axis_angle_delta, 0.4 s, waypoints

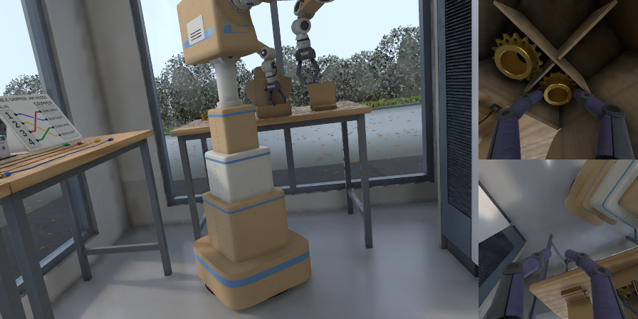R 269 -291 995, 13 7 -99, -43 90 0, 21, tips 0 -19 146, 0 19 147. L 414 174 875, 20 6 -98, -32 95 -1, 49, tips 0 33 146, 0 -33 147. Base. Camera -781 -1536 1004, 45 87 -20, 87 -48 -13

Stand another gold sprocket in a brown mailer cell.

right position: 0.0 0.0 0.0; gripper: 2.2; index: 0.0 0.0 0.0
left position: -0.8 -0.2 3.6; gripper: 5.0; thumb: 0.0 0.0 0.0; index: 0.0 -0.1 0.0
